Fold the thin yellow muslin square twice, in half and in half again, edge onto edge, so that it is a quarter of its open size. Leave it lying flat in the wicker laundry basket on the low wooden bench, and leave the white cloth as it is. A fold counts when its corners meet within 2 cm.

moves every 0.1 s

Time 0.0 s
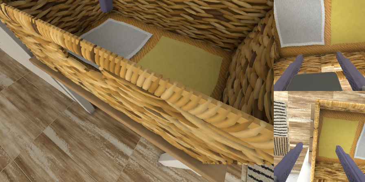C558 R543499279500600500415500553080e571460236 L478521307500600500585500447080e424469299 E532558

hold
E493490
E475464
E452432
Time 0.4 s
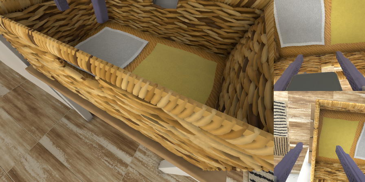C553 R541500280500600500412500548080e571462239 L474523304500600500588500452080e420470293 E529553

E434408
E430403
E442419
hold
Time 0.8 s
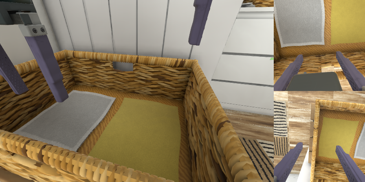C531 R526508286500600500403500523080e566469254 L455530291500600500597500478080e407477265 E513531

hold
hold
hold
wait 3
R500501500 L500501500
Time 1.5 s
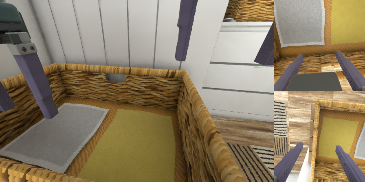C529 R524509286500600500402500519080e566470256 L453531289500600500598500481080e406478262 E512529

R500507500e500507500 L500507500e500507500
R500515500e500515500 L500515500e500515500
R500523500e500522500 L500523500e500522500
R500525500e500524500 L500525500e500524500
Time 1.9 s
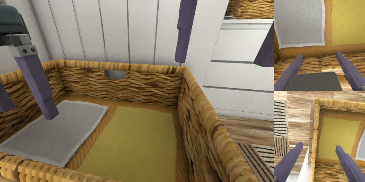C529 R524509286500600500402500519080e566470256 L453532289500600500598500481080e406479262 E512529

R500524500e500524500 L500524500e500524500
R500517500e500519500 L500517500e500520500
R500508500 L500508500
hold
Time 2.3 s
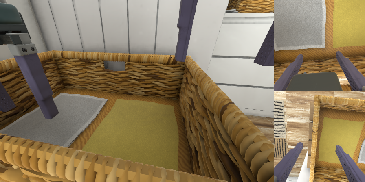C529 R524509286500600500402500519080e566470256 L453531289500600500598500481080e406479262 E512529

hold
hold
hold
R499500506501509500460 L506501506501508500460
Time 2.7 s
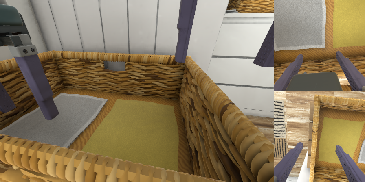C529 R524509286500600500402500520080e566470256 L454532289500600500598500480080e406479262 E512529

R497500513501518500460 L513501514502518499460
R495500519502526499460 L518502520503526499460
R494501522502530499500 L520502522503530499460
R494502521503531499460e482500505 L520503522503531498462
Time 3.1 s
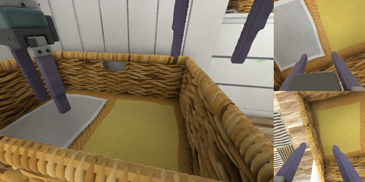C529 R522510294501600502416500554061e561469257 L461532297502600503585500447054e411480266 E512529

R495503519503532498465e480502505 L519504521503532498500
R496505517502532498500e481501504 L518505519503532497500
R496508516502532498500e481498504 L517505519503532497500
R497513514502532498500e486496502 L516506517502532497500
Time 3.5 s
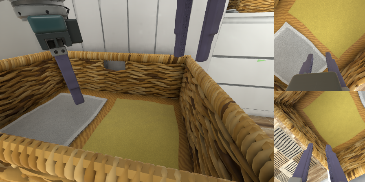C529 R521512301506600503447501585030e553468259 L467534305507600504555500416030e417481270 E512529

R497517511502532498500e489493501 L515506516502532497500
R498524508501532498500e491499500 L514507515502532496500
R498532506501532498500 L513508514502532496500
R499542504501532498500 L512508512501532496500
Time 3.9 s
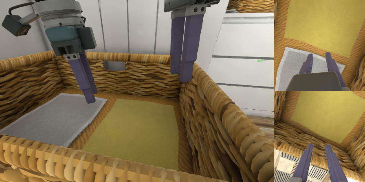C529 R520523304510600501488501599030e548469259 L473537311513599501514499401030e423482273 E512529

R499547502501531498500 L510508511501531497500
R500546501500526498500 L508507509501527497500
R500537500500519498500 L506506507500521498500
R500522500500510499500 L503503504500513498500
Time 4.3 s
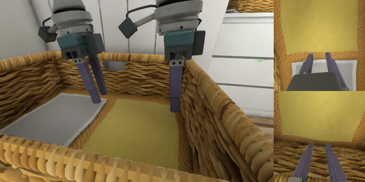C529 R520539304512599497521500598030e544478259 L476540314517599496480499402030e428483275 E512529

hold
hold
hold
hold
R500501500 L501502500
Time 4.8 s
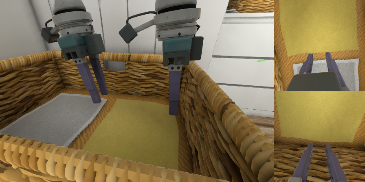C529 R520540304512599497522500598030e543479259 L476540314517598496477500403030e429483275 E512529

R499510499500500499500 L502510498
R498520497500500498500 L503520495
R497526496499500497500 L502527494500499501500
R498528496499500497500 L502529494
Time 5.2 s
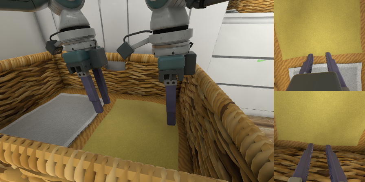C529 R519548303515599496522501598030e541482259 L477548313517599496478500402030e429487275 E512529

R498529498 L502530496
R499528499500499498500 L502528497
R500524499 L501523498
R500518500 L501517499
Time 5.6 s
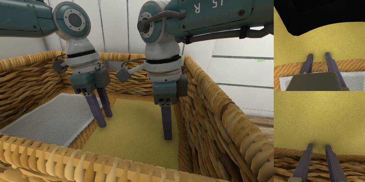C529 R519558302517598496521500598030e535487257 L477558311516599496478500402030e430492273 E512529

R500511500 L500511500
R500506500 L501507501
R501505499 L500506499
R501504499 L499504498
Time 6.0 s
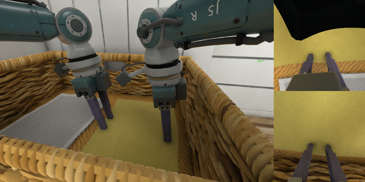C528 R519559302517598496521500598030e534488257 L478559312517599496478500402030e431493273 E512529

R500502499 L499503498
hold
L499502498
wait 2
R500502498500500500490 L499502498500500500490
R500502498500500500490 L499502498500500500490
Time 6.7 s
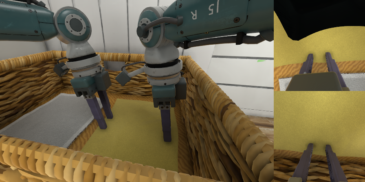C528 R519559302517598496521500598030e534488257 L478559312517599497478501402030e430493273 E512529

R500502498500500500490 L499502498499500500490
R500502499500500500490
R500502499500500500490 L499502499500500500490
R500502498500500500490 L499502498500500500490
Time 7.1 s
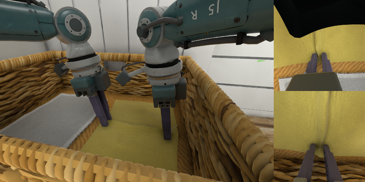C528 R519559302517598496521500598020e534488257 L478559312517598497478500402010e430493273 E512529

R500502498500500500490 L499502498500500500495
L499502498499500500495
R500502498500501500493
R500502498500501500495
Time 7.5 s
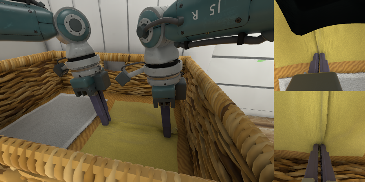C528 R519559302517598497522499598003e535488257 L478559312517598496478500402002e430493273 E512529

hold
R501502498499500500500
hold
hold
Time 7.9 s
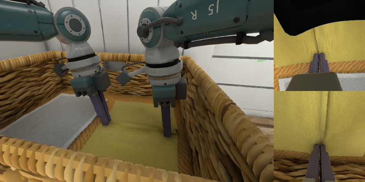C528 R519559303517598496522500598003e534488257 L478559312517598496478500402002e430493273 E512529

hold
R500502498500500500500
hold
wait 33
R500496498 L500497498
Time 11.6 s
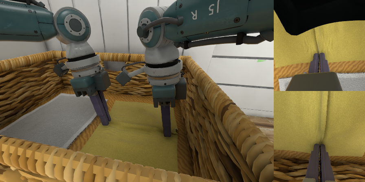C528 R519559303517598496522500598003e534488257 L478559312517598496478500402002e430493273 E512529

R501487498501500500500 L500488498501500500500
R501475500502500500500 L500476500503500500500
R501466503503500499500 L500466504504500499500
R501462507504500499500 L501462507504500499500
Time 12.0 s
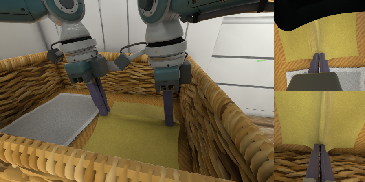C529 R519548303518598500521496598003e540484259 L478549312518598500478504403002e427489273 E512529

R502461509505500499500 L502461509505500499500
R503462511506500498500 L503462512506500499500
R504464515507500498500 L504464515507500498500
R505468521508500498500 L505468521508500498500
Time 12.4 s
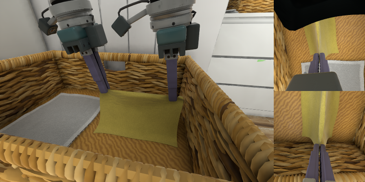C529 R520534308520598508521487597003e543476260 L479534317520598509478513403002e427483274 E512529

R506473527509500498500 L506473527509500498500
R506480528508500498500 L507480529508500498500
R506488526507500498500 L506488526507500498500
R504495518505500499500 L504495518
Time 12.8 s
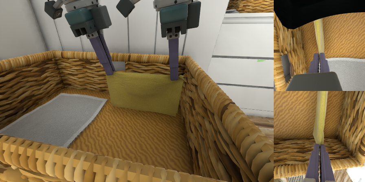C529 R522527318522596518521477595003e537471259 L481527328522596518479523405002e431480276 E512529

R502499509
L501500502501500500500
L500501500
hold
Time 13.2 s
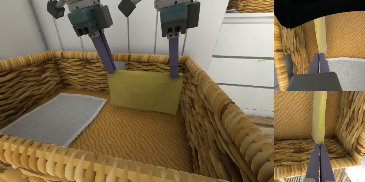C529 R523527320522596519521476595003e535471259 L481527329522596519479524405002e432479277 E512529

hold
hold
hold
hold
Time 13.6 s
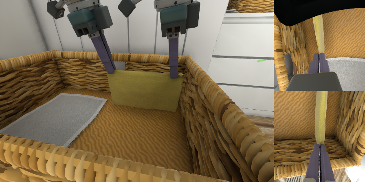C529 R523527320522596519521476595003e535471259 L481527329522596519479524405002e432479277 E512529

hold
hold
hold
hold
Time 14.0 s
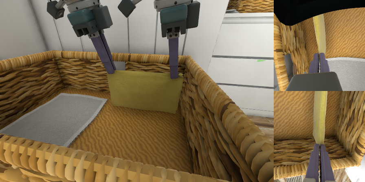C529 R523527320522596519521476595003e535471259 L481527329522596519479524405002e432479277 E512529

hold
hold
hold
hold
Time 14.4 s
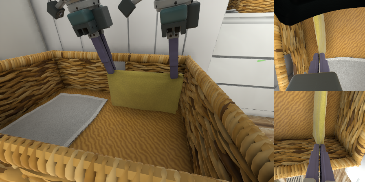C529 R523527320522596519521476595003e535471259 L481527329522596519479524405002e432479277 E512529

hold
hold
hold
R497504490 L498504490
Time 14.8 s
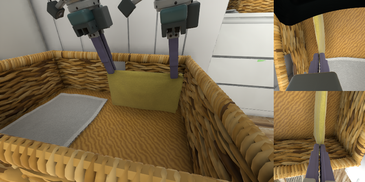C529 R523527320522596520521476595003e535471259 L481527329522596519479524405002e432479276 E512529

R495509480 L496509480
R494516470 L494515470
R493520466499500500500 L493520466499500500500e474508489
R492523466 L492524466
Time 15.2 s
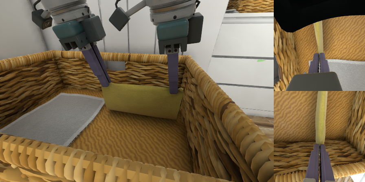C529 R520533308522596519521476595003e547474260 L479533317522596519479524405002e423482273 E512529

R492524468498500500500 L492525468498500500500
R493526469498500501500 L493526470
R493527470498500501500 L493527470498500501500
R493528470 L493528470498500501500
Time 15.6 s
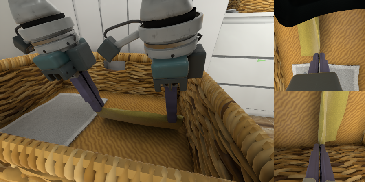C529 R517543296522596518521478595003e553480259 L476544305521596518479522405002e415487268 E512529

R493528471498500500500 L493528471
R494524475 L494524475499500500500
R495519480 L496518481
R497510489 L498510489499500500500
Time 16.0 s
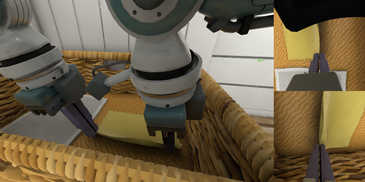C529 R515552287522596517521479595003e554485258 L474552296521596517479521405002e411490264 E512529

R499504496 L499504496
hold
hold
hold
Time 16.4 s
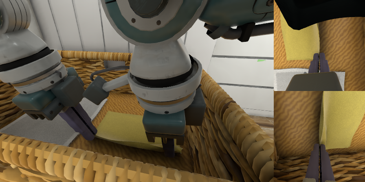C529 R515552286522596516521479596003e554486258 L474553295521596516479520404002e411491263 E512529

hold
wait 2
R500500500500500500528 L500500500500500500528
hold
hold
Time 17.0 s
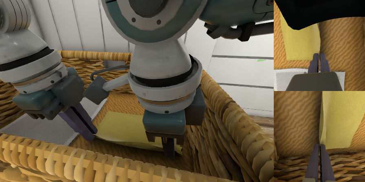C529 R515552286522596516521479596008e554486258 L474553295521596516479520404009e411491263 E512529

hold
hold
hold
R500499500 L500499500
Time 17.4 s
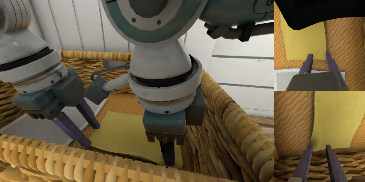C529 R515552286522596516521479596031e554486258 L474553295521596516479520404030e411491263 E512529

R500494499499500501500 L499490497498498501500
R500487497498500501500 L500479494494494502540
R500478496497500502500 L503474495492484502540
R501471496496499503500 L507474499491474503540
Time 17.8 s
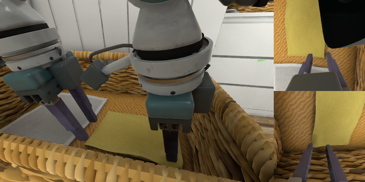C529 R515546285519597514521482596031e555483258 L475545294517598511493513401037e412488265 E512529

R503468498496499505500 L510481504491468503540
R505468499496498507500 L512487507493466503539
R506469501496498509500 L514494508494466502500
R507469503497498509500 L515496508496466502500
